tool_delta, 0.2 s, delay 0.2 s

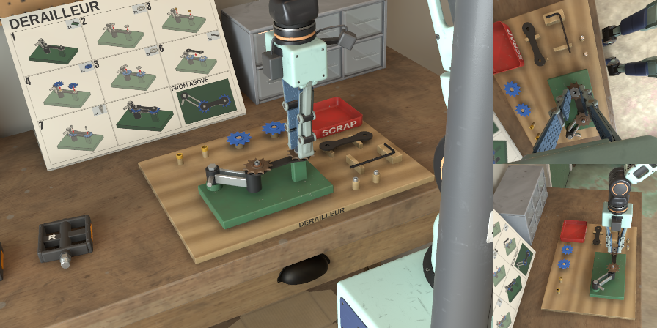R 37 570 958, 0 100 0, 40 0 -92, 22. Base. Camera 1555, -5 53 84, 100 9 0

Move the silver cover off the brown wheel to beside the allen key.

R508499485500500486494 B500500500
